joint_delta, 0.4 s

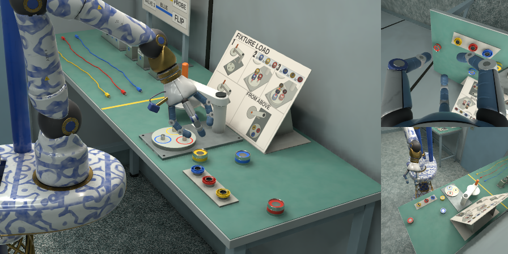R joints -32 -17 -22 137 -41 39 -55, 417 -35 226, 47 -24 -85, 1 96 -26, 58, tips 0 -38 146, 31 18 146, -31 18 146. Torso joints 534. Base. Camera 164 -1487 973, 14 88 -45, 99 -13 4

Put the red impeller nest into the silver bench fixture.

R547579478466590425701501t500500500i501501500m499501500 B500500500
